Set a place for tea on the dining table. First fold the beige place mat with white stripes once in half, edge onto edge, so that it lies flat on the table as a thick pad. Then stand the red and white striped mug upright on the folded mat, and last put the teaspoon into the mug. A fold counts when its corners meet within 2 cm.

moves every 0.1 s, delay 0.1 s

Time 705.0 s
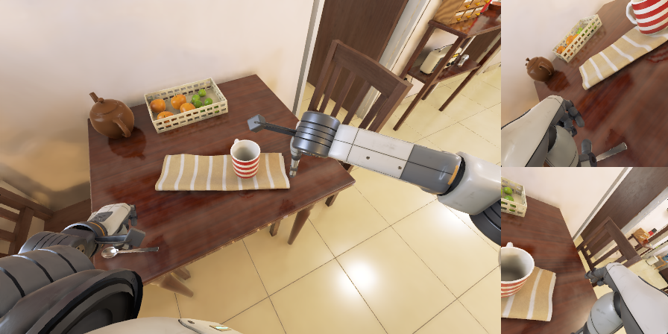C553 R534606336502600507531493595096t515488623i521605624m504606625r487607622l472604602e587558273 L427632297500600500516500401011t517472606i518435608m506456574r490460566l479461560e424585206

R523497489
R512499494
hold
hold
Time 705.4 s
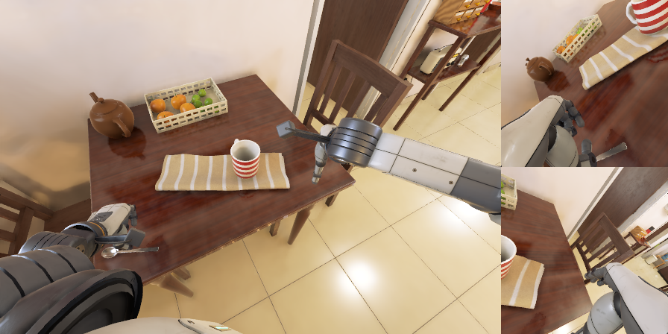C553 R543605332502600507531493595096t515488623i521605624m504606625r487607622l472604602e592557269 L427632297500600500516500401011t517472606i518435608m506456574r490460566l479461560e424585206

hold
hold
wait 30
L501502499
L506509496500502499500
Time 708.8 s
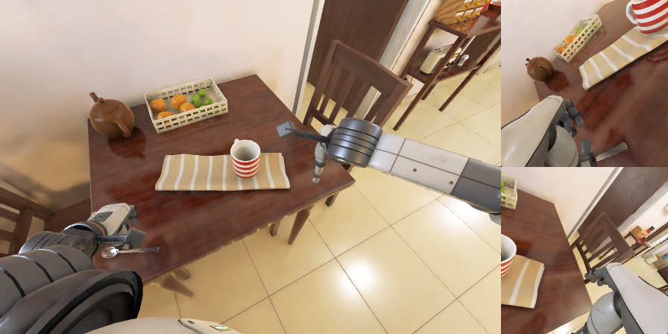C553 R543605332502600507531493595096t515488623i521605624m504606625r487607622l472604602e592557269 L427632297500600500516500401011t517472606i518435608m506456574r490460566l479461560e424585205

L511517493500504499500
L513524490500504500500
L514527489500504500500
L511527492500504500500
